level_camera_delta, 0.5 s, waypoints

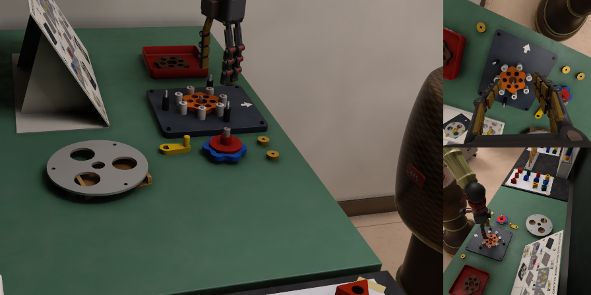R 40 578 1324, -1 100 0, 66 1 -75, 74. Camera 693, 4 51 86, 100 -9 0

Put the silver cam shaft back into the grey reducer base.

R516499383499592499456
